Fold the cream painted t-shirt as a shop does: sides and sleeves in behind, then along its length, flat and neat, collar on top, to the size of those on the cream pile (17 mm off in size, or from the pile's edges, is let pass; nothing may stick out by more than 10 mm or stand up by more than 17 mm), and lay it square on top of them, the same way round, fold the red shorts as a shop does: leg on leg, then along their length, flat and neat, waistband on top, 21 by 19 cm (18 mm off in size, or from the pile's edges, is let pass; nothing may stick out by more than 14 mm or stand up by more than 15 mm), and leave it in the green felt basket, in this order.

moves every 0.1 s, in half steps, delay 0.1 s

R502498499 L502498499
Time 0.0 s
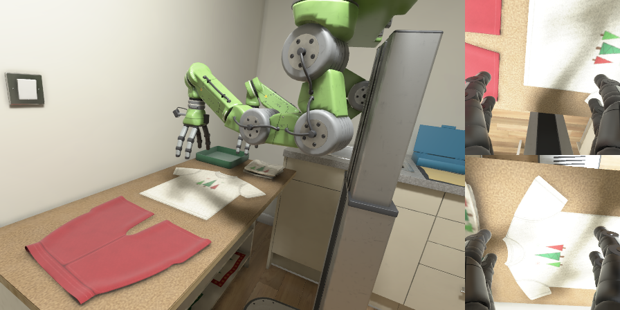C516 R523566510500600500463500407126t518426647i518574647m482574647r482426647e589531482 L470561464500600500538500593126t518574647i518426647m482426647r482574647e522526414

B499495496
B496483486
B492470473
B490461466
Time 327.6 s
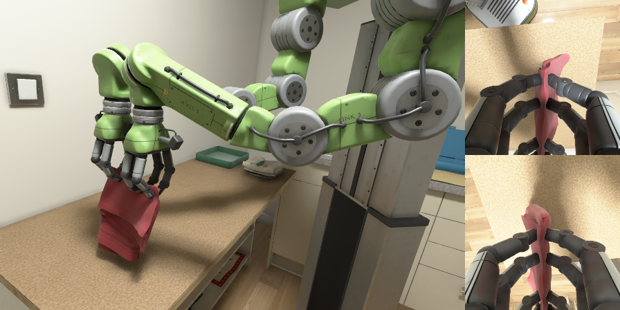C516 R435561391499600499556502582003t518489645i518508644m482510644r482490644e503515426 L459561375502600501444502417003t518511645i518492644m482491644r482511645e530519357

hold
hold
hold
hold
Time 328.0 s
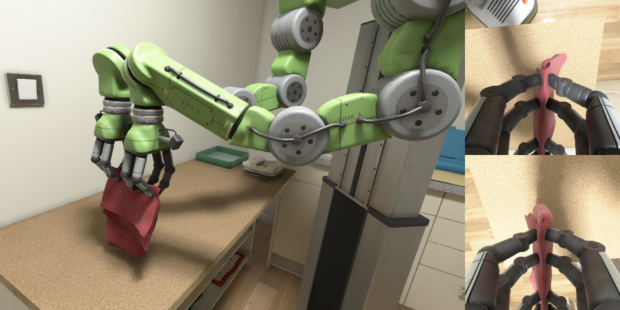C516 R435561391499600499556502582003t518489645i518508644m482510644r482490644e503515426 L459561375502600501444502417003t518511645i518492644m482491644r482511645e530519357

hold
hold
hold
hold
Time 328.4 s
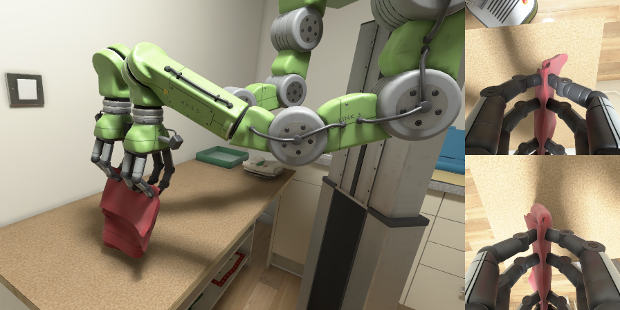C516 R435561391499600499556502582003t518489645i518508644m482510644r482490644e503515426 L459561375502600501444502417003t518511645i518492644m482491644r482511645e530519357

hold
hold
hold
hold
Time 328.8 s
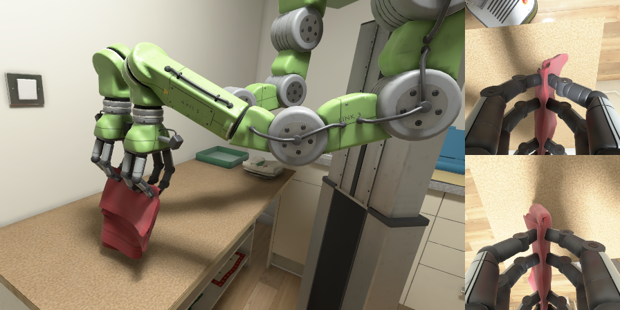C516 R435561391499600499556502582003t518489645i518508644m482510644r482490644e503515426 L459561375502600501444502417003t518511645i518492644m482491644r482511645e530519357

hold
hold
hold
hold
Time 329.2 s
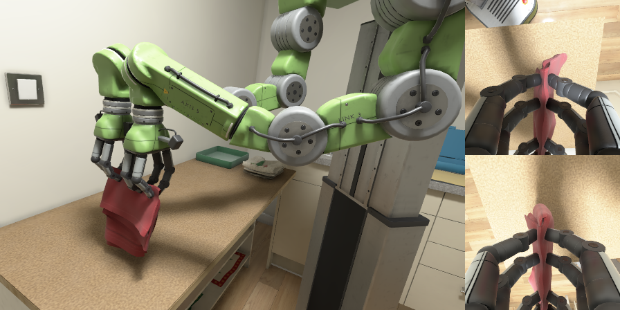C516 R435561391499600499556502582003t518489645i518508644m482510644r482490644e503515426 L459561375502600501444502417003t518511645i518492644m482491644r482511645e530519357

hold
hold
hold
hold
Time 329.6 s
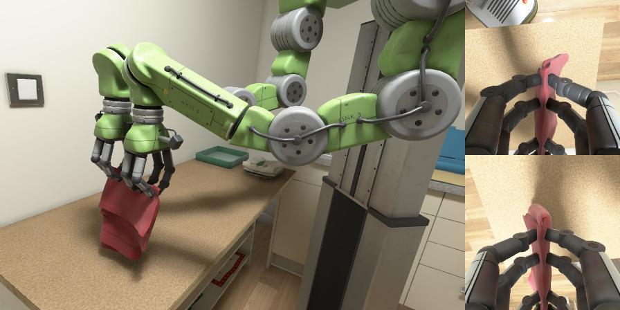C516 R435561391499600499556502582003t518489645i518508644m482510644r482490644e503515426 L459561375502600501444502417003t518511645i518492644m482491644r482510645e530519357

hold
hold
hold
hold
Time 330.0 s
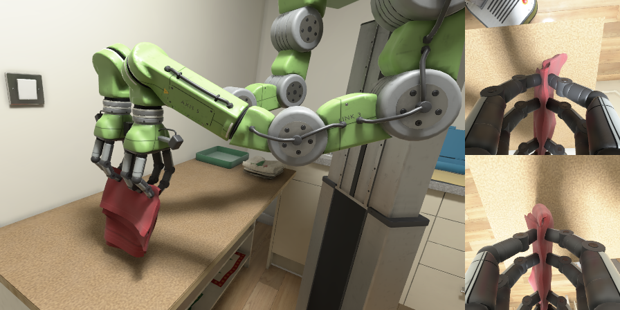C516 R435561391499600499556502582003t518489645i518508644m482510644r482490644e503515426 L459561375502600501444502417003t518511645i518492644m482491644r482510645e530519357

hold
hold
hold
hold
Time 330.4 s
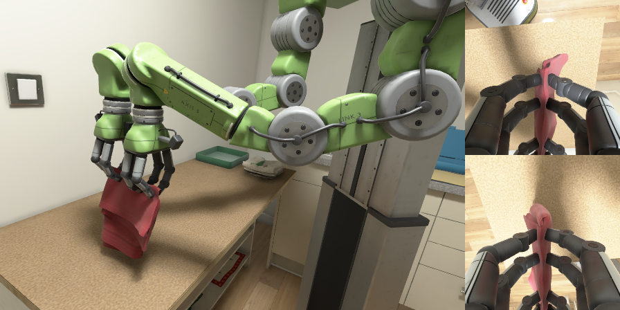C516 R435561391499600499556502582003t518489645i518508644m482510644r482490644e503515426 L459561375502600501444502417003t518511645i518492644m482491644r482510645e530519357

hold
hold
hold
hold
